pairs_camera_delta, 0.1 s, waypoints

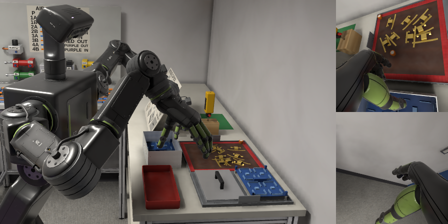R 38 88 948, -5 94 33, 97 12 -21, 96, tips 15 -12 123, 21 106 124, 4 106 125, -13 107 122, -28 104 102. L 72 106 1670, -13 98 15, -77 0 -64, 53, tips 15 -1 125, 15 -94 126, 6 -43 75, -11 -40 66, -21 -39 59. Base. Camera 754, 5 -94 -33

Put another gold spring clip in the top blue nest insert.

R: position x=-1 y=+0 z=+0 rotation rx=+0.1 ry=+0.0 rz=-0.1 thumb thumb_x=+0 thumb_y=+0 thumb_z=+0 | L: position x=+79 y=+24 z=-9 rotation rx=+5.4 ry=-30.1 rz=-6.3 grip=-14 thumb thumb_x=+1 thumb_y=-10 thumb_z=-9 index index_x=+1 index_y=+14 index_z=-15 middle middle_x=+0 middle_y=+0 middle_z=+0 ring ring_x=+1 ring_y=-1 ring_z=+0 little little_x=+0 little_y=+0 little_z=+0 | base forward=+0 left=+0 turn_left=+0.0
